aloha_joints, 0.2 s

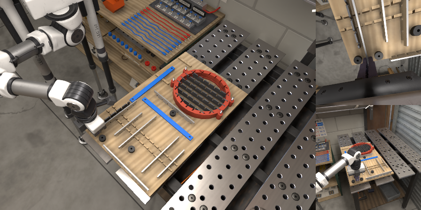R joints 75 103 -77 112 -74 97 -60, 661 -130 82, 0 -1 -100, 99 16 -1, 4. Torso joints 639. Base. Camera 1077 -176 859, -41 32 -85, 60 80 1
[1.309, 1.792, -1.351, 1.962, -1.291, 1.694, -1.044, 0.03, 0.639, 0.000, 0.000, 0.000]

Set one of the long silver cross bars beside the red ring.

[1.312, 1.794, -1.337, 1.956, -1.277, 1.701, -1.048, 0.00, 0.640, 0.000, 0.000, 0.000]
